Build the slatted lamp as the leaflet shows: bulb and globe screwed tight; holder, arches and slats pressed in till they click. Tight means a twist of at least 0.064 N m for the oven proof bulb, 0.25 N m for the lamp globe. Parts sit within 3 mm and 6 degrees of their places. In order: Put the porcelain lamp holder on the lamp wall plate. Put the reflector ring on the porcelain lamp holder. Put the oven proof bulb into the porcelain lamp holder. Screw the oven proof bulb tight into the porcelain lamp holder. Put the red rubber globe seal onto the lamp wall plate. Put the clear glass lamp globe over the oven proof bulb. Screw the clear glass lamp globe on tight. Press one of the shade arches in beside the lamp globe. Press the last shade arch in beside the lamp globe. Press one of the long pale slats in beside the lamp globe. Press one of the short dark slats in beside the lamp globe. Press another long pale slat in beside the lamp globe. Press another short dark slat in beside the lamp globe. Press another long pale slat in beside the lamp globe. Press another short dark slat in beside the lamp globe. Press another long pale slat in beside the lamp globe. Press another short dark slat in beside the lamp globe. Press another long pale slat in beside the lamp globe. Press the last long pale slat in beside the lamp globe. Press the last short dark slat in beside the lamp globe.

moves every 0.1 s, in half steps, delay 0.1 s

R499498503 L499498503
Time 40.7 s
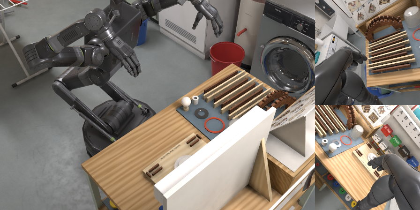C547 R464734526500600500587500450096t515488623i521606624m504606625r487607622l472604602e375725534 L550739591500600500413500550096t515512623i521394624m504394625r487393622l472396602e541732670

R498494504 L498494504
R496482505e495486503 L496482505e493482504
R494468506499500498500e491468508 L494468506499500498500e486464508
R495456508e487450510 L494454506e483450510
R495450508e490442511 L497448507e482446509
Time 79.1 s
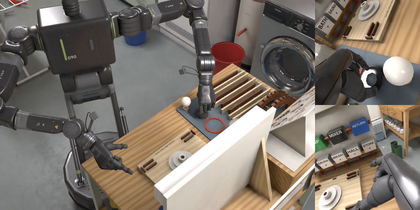C547 R467772441580558518522500402072t515488623i515605624m506544574r490540566l478539560e346737471 L544804527500600500499500600027t516482625i516424625m506456565r490460557l479460552e535724622

L496502500
hold
Lr499498499l500499500
L497500499
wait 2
L494476490
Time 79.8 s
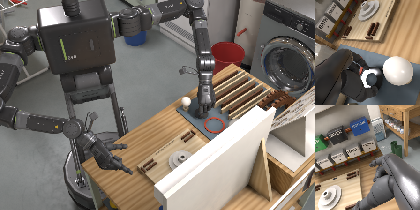C547 R467772441580558518522500402072t515488623i515605624m506544574r490540566l478539560e346737471 L544804527500600500499500600027t516482625i516424625m506455563r490457556l478458551e535724622

L488454472
L476446437
L462456406
L454466388
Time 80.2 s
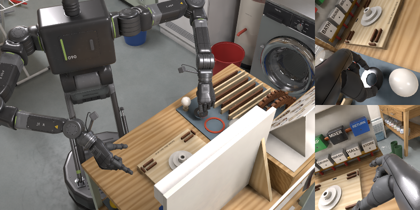C547 R467772441580558518522500402072t515488623i515605624m506544574r490540566l478539560e346737471 L542798522500600500499500600027t516482625i516424626m506455563r490457556l478458551e536724619

L454470383
L455472385
L454474388
L454476392e517478380
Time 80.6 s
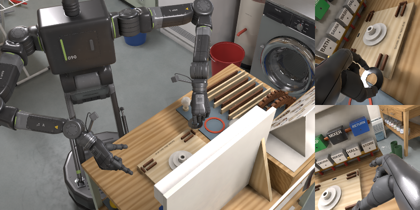C547 R467772441580558518522500402072t515488623i515605624m506544574r490540566l478539560e346737471 L533792500500600501499499600027t516482625i516424626m506455563r490457556l478458551e544721598

L455476394e508474381
L453472390
L451474390
L451476390
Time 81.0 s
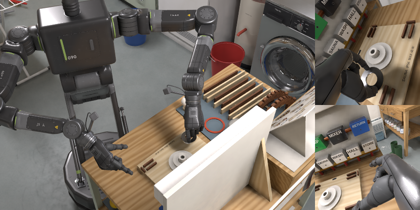C547 R467772441580558518522500402072t515488623i515605624m506544574r490540566l478539560e346736471 L525788478499600501499499600027t516482625i516424626m506455563r490457556l478458551e546716575

L458482399
L474498436
L489516474e490500464
L500522500
